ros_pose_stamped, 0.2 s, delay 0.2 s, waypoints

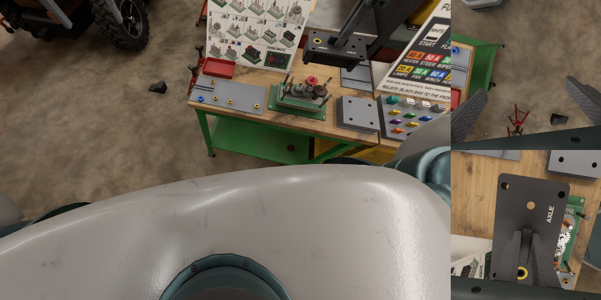R 566 -487 212, 0 0 -100, -91 41 0, 16. L 657 266 294, 0 0 -100, 0 100 0, 128. Head -10 69. Camera 112 -12 553, 35 -6 -93, -17 -98 0
right_pose: {position: {x: 0.5656, y: -0.4868, z: 0.2122}, orientation: {x: -0.545, y: 0.838, z: -0.002, w: 0.001}}
right_gripper: {position: 0.0158}
left_pose: {position: {x: 0.6574, y: 0.2663, z: 0.2940}, orientation: {x: 0.000, y: -1.000, z: -0.001, w: 0.002}}
left_gripper: {position: 0.1280}
head: {pan: -0.176, tilt: 1.201}

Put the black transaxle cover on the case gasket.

right_pose: {position: {x: 0.5183, y: -0.4382, z: 0.2130}, orientation: {x: -0.558, y: 0.830, z: 0.000, w: 0.000}}
right_gripper: {position: 0.0003}
left_pose: {position: {x: 0.6567, y: 0.2667, z: 0.2945}, orientation: {x: 0.000, y: -1.000, z: -0.001, w: 0.001}}
head: {pan: -0.186, tilt: 1.192}
